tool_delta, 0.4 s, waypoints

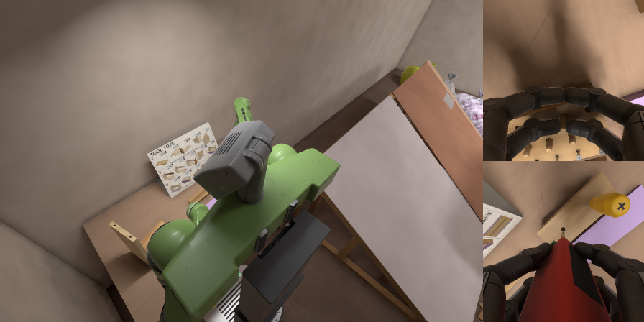R 33 932 1024, 3 100 -1, 100 -2 5, 21, tips 19 -18 145, 18 19 146, -18 16 145, -18 -16 145. L -155 1111 489, 0 100 0, -41 0 91, 0, tips 18 7 130, 18 -6 130, -18 -9 131, -18 10 131. Base. Camera 1158, 3 74 68, 100 -3 0

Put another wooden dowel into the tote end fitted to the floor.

R500500499500500500485t498535479i505450465m505453463r505547463 L521515477500500492500t500498499i500503498m500507497r500493497 B500500500
